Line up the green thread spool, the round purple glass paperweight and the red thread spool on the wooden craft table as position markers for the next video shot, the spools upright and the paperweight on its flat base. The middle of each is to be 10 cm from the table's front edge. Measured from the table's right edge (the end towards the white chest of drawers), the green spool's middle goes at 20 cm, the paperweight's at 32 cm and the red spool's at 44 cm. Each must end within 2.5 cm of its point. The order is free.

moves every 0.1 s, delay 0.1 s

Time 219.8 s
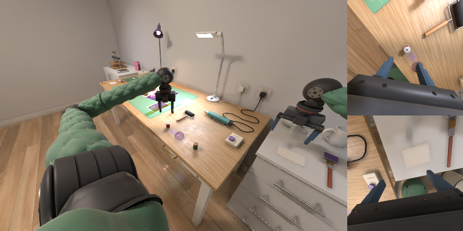C534 R633597347500600499566499425110e672562229 L490599404499600499600501494060e375585373

done
